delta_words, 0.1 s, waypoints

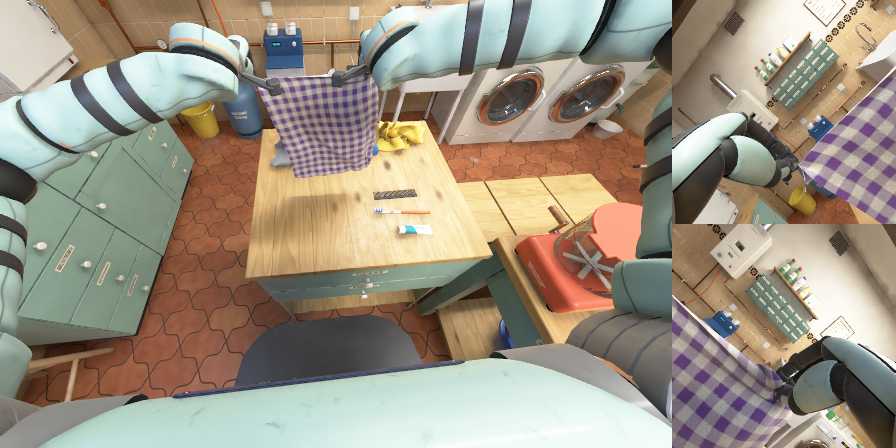R 61 235 529, -2 86 52, -4 -52 86, 0, tips 9 41 101, 18 45 104, 2 47 106. L -174 235 504, -6 84 54, 10 54 -83, 0, tips 15 -42 102, 16 -46 106, 4 -37 101. Base. Head -6 54. Camera 1423, 1 85 53, 100 -1 0

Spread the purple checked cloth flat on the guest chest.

R left 2 down 6 away 20 tipaway 0t506516492i498487494m502490494 L left 5 down 5 away 19 tipaway 2t501485492i500518492m500501498 B500500500 E500499
